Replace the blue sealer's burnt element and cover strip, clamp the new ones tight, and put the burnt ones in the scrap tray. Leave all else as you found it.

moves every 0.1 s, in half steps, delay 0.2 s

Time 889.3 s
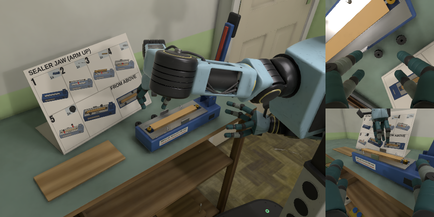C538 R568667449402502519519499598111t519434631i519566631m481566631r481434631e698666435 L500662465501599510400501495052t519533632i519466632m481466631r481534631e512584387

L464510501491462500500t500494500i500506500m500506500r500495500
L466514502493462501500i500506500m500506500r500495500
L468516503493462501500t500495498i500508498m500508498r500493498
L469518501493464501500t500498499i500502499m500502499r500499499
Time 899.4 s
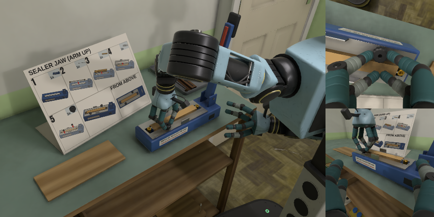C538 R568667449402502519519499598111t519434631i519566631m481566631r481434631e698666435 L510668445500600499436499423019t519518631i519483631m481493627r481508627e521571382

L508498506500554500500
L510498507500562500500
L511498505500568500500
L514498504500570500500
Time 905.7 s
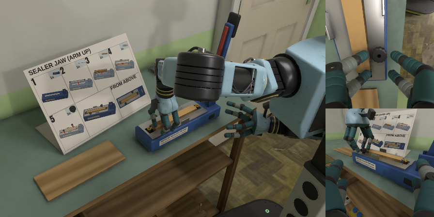C538 R568667449402502519519499598111t519434631i519566631m481566631r481434631e698666435 L510668439500600500561500421033t519524631i519475631m481477631r481523631e524577374

L517498492499394502500
L517500497499394502500m500499500
L518500499500394500500
L519500502502392501500e504496502
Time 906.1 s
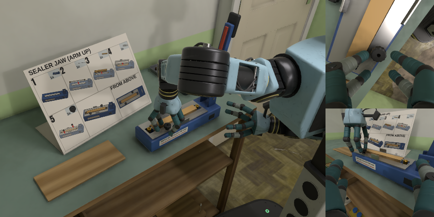C538 R568667449402502519519499598111t519434631i519566631m481566631r481434631e698666435 L513668438500600500595500470033t519524631i519475631m481477631r481524631e526574373

L520498505502392501500
L519498507500392500500
L517498510500394500500
L515498511500394500500
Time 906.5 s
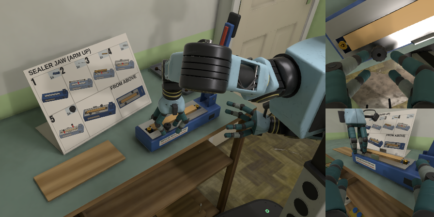C538 R568667449402502519519499598111t519434631i519566631m481566631r481434631e698666435 L516668438500600500595500532033t519524631i519475631m481476631r481524631e526573374

L513498515500394500500
L510498516500392500500
L508500517500392500500
L505500518500392500500
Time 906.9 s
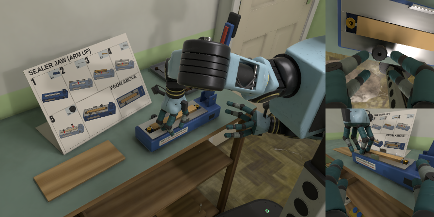C538 R568667449402502519519499598111t519434631i519566631m481566631r481434631e698666435 L518668439500600500558500581033t519524631i519475631m481476631r481524631e525572375

L502500519500394500500
L501500518500394500500e487510509
L497500516499394502500
L495500515499392502500
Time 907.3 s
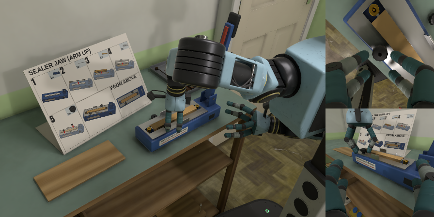C538 R568667449402502519519499598111t519434631i519566631m481566631r481434631e698666435 L519668442500600500498500600033t519524631i519475631m481476631r481524631e523572378

L493498515501392503500
L491498514502392501500
L488498512502394501500
L487498509500394500500
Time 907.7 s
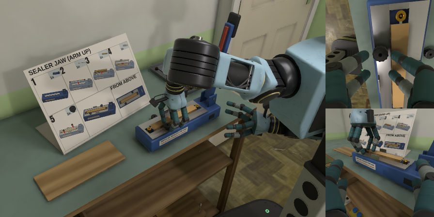C538 R568667449402502519519499598111t519434631i519566631m481566631r481434631e698666435 L518668445500600499440500580033t519524631i519475631m481476631r481524631e521574380

L486498507500394500500
L485500504500392500500
L484500501500392500500e497500503
L485500500500392500500
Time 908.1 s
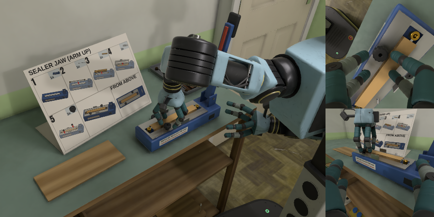C538 R568667449402502519519499598111t519434631i519566631m481566631r481434631e698666435 L515668447500600500404500529033t519524631i519475631m481476631r481524631e520574381

L485500495499394502500
L485500493499394502500
L487498490499394502500
L491498491500412500500
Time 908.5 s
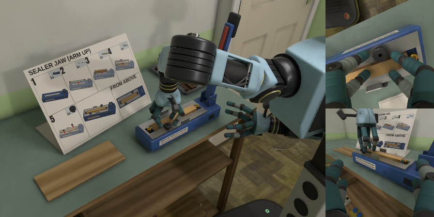C538 R568667449402502519519499598111t519434631i519566631m481566631r481434631e698666435 L512668447500600500406500466033t519524631i519475631m481476631r481524631e520573382

L496498494500446500500
hold
hold
hold
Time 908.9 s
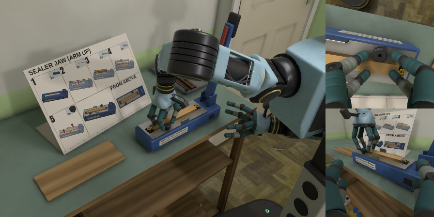C538 R568667449402502519519499598111t519434631i519566631m481566631r481434631e698666435 L510668445500600499436500424033t519524631i519475631m481476631r481524631e521571382

hold
Lt500494500i500511500m500510500r500495500
hold
Lt500494500i500506500m500504500r500495500
Lt500499499i500500499m500504500r500495500
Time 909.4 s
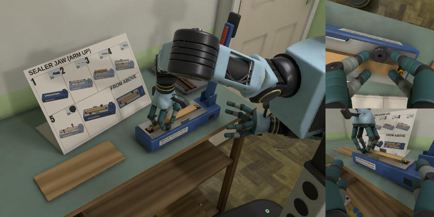C538 R568667449402502519519499598111t519434631i519566631m481566631r481434631e698666435 L510668445500600499437499422026t519522631i519480631m481480631r481522631e521571383

L504500502500514500500t500499499i500500499r500495500
L506500505500540500500t500495499i500508498m500504499r500496499
L509500509500566500500t500490497i500517494m500512495r500489495
L511498510500580500500t500485494i500524490m500519491r500482491
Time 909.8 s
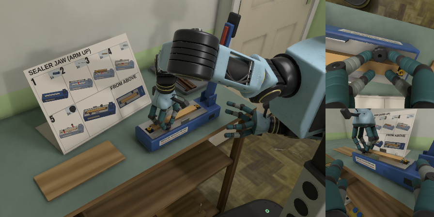C538 R568667449402502519519499598111t519434631i519566631m481566631r481434631e698666435 L510668445500600499434499425023t519520631i519480631m481485631r481516631e521571383

L514498509500584500500t500484494i500525489m500518491r500482491
L515498507500586500500m500512494r500488494
L515498505500586500500m500510495r500490495
L516498503500586500500
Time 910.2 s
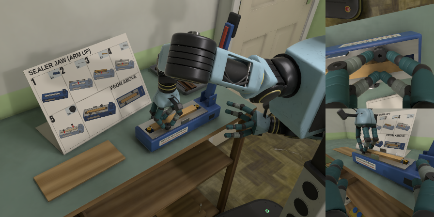C538 R568667449402502519519499598111t519434631i519566631m481566631r481434631e698666435 L512668446500600499408500461018t519518631i519483631m481495627r481507627e520573382

L517498501500586500500
L518498499500586500500
L516498499500586500500
L515498496500584500500
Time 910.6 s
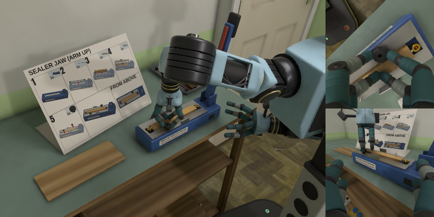C538 R568667449402502519519499598111t519434631i519566631m481566631r481434631e698666435 L514668447500600500401500511018t519518631i519483631m481495627r481507627e520574382

L515498496500584500500
L514498493500584500500
L512498492500586500500e506504487
L511498490500586500500
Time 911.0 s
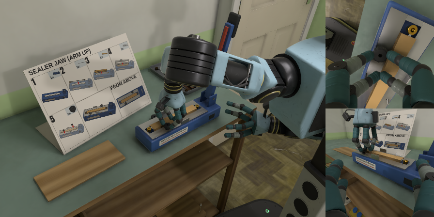C538 R568667449402502519519499598111t519434631i519566631m481566631r481434631e698666435 L516668446499600500418500558018t519518631i519484631m481495627r481507627e520574381

L511498490498586499500
L510498489498586499500
L508498488498586499500
L506498487500586500500
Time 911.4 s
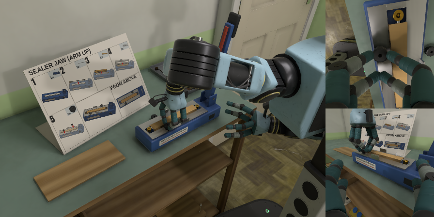C538 R568667449402502519519499598111t519434631i519566631m481566631r481434631e698666435 L518668444500600500457500590018t519518631i519483631m481495627r481507627e521574379

L506498487500584500500
L504498486500584500500
L501498487500586500500
L500498487500586500500
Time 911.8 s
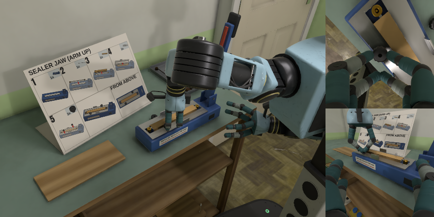C538 R568667449402502519519499598111t519434631i519566631m481566631r481434631e698666435 L518668442500600500506500600018t519518631i519483631m481495627r481507627e523573378

L497498488500586500500
L497496488498586499500
L494496489498586499500
L493498490500586500500
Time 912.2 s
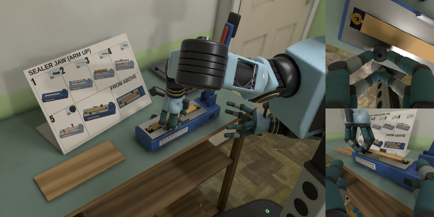C538 R568667449402502519519499598111t519434631i519566631m481566631r481434631e698666435 L518668440500600500554500584018t519517631i519483631m481495627r481507627e525572376

L493498492500586500500
L492498494500584500500
L492498494500584500500
L491498496500586500500e502510490
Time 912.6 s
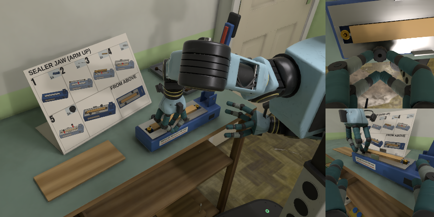C538 R568667449402502519519499598111t519434631i519566631m481566631r481434631e699666435 L516668438500600500588500548018t519517631i519483631m481495627r481507627e526572375

L491498496500586500500
L490498498500586500500
L489498499500586500500
L490498502498586499500i501525488
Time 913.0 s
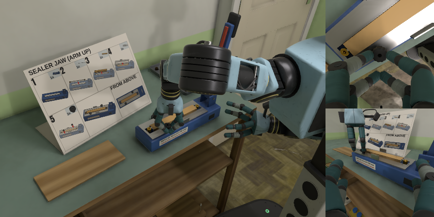C538 R568667449402502519519499598111t519434631i519566631m481566631r481434631e698666435 L514668437500600500600500499018t519517631i519483631m481495627r481507627e526573373

L489498504498586499500
L491498505500586500500
L492498507500586500500
L492498507500586500500i501525488
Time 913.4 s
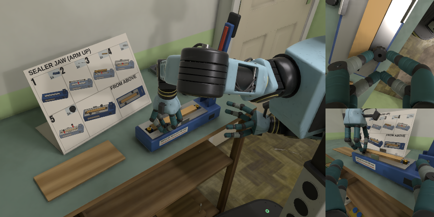C538 R568667449402502519519499598111t519434631i519566631m481566631r481434631e698666435 L511668438500600499587500451018t519517631i519483631m481495627r481507627e525575373

L495498506500570500500i501525488
L498498504500544500500i501525488
Li501525488
Li501525488
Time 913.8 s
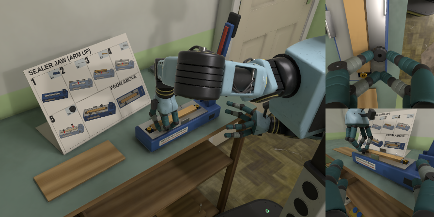C538 R568667449402502519519499598111t519434631i519566631m481566631r481434631e698666435 L510668440500600500556500417018t519517631i519483631m481495627r481507627e524577374

Li501525488
Li501525488
Lt500489497i501520492m500508497r500492497
Lt500496499i500507498m500503499r500497499
Lt500501500i500499500m500499500r500501500
Lt500503500i500497500m500497500r500503500
Lt500505500i500496500m500495500r500505500
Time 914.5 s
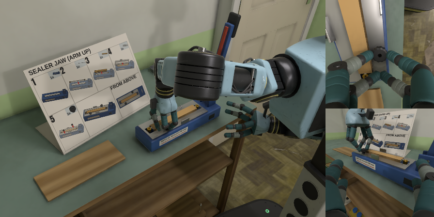C538 R568667449402502519519499598111t519434631i519566631m481566631r481434631e698666435 L510668440500600500552500415020t519517631i519482632m481495627r481507627e524577374

Lt500507500i500494499m500488502r500511502
Lt500504500m500486503r500512503
Li500498499m500488503r500510503
L502500501500494500500m500492502r500507502
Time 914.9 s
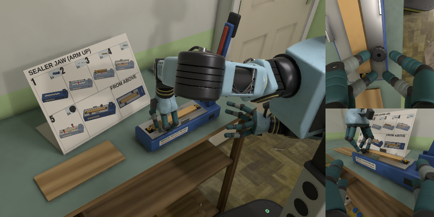C538 R568667449402502519519499598111t519434631i519566631m481566631r481434631e698666435 L510668439500600500552500415031t519524631i519477632m481487628r481514628e524577374

L504498495500464500500m500495501
L508498493499432502500r500503501
L513498491499406502500e509492495
L515498492499396502500
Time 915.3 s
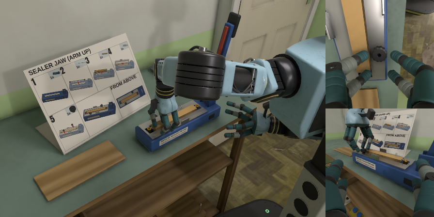C538 R568667449402502519519499598111t519434631i519566631m481566631r481434631e698666435 L510668439500600500561500421033t519524631i519475631m481477631r481523631e524577374

L516498494500394500500
L518498495500394500500
L519500498502394501500
L521500499502392501500
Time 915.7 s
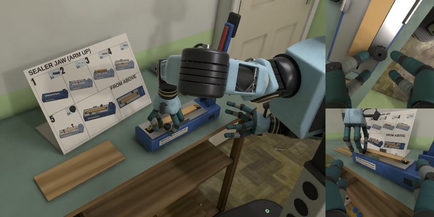C538 R568667449402502519519499598111t519434631i519566631m481566631r481434631e698666435 L512668438500600499595500469033t519524631i519475631m481476631r481524631e525575373

L519500502500392500500
L519498507500392500500
L518498508500394500500
L517500510500394500500
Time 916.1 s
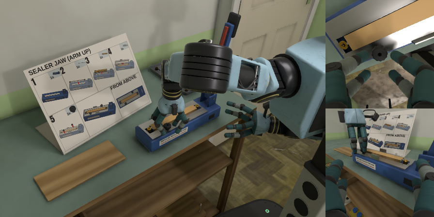C538 R568667449402502519519499598111t519434631i519566631m481566631r481434631e698666435 L515668437500600500595500532033t519524631i519475631m481476631r481524631e526573374

L514500513500394500500e492504507
L513500515500392500500
L510498516500392500500
L508498517499392502500
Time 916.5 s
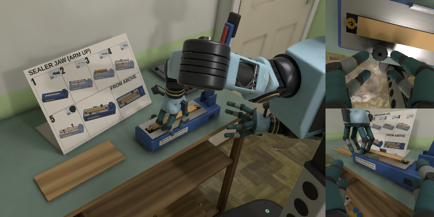C538 R568667449402502519519499598111t519434631i519566631m481566631r481434631e698666435 L518668440500600500551500586033t519524631i519475631m481476631r481524631e525572376

L505498518499394502500
L502500519502394501500
L498500519502394501500
L496500518502392501500e485510508
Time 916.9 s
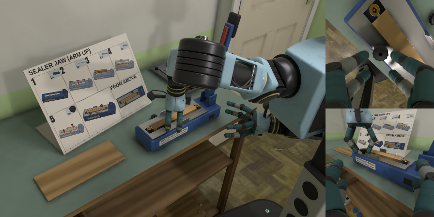C538 R568667449402502519519499598111t519434631i519566631m481566631r481434631e698667436 L519668442500600499499501600033t519524631i519475631m481476631r481524631e524573377

L492498516500392500500
L491498515500392500500
L490500513500392500500
L489500510499394502500
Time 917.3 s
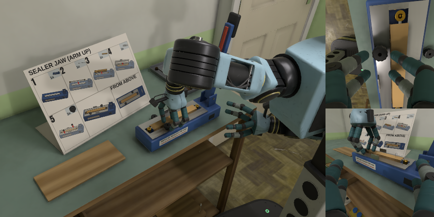C538 R568667449402502519519499598111t519434631i519566631m481566631r481434631e698666435 L518668445500600500440500580033t519524631i519475631m481476631r481524631e521574379

L488500508499394502500
L485498504500394500500
L483498503502392501500
L483498499502392501500
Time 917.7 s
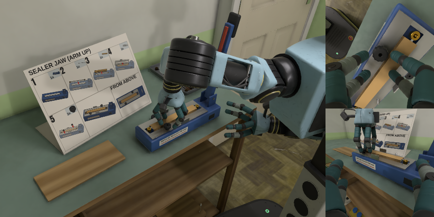C538 R568667449402502519519499598111t519434631i519566631m481566631r481434631e698666435 L515668447500600499404500529033t519524631i519475631m481476631r481524631e520574381

L486498496500392500500
L487498494500394500500
L488500492499394502500
L489500490499400502500
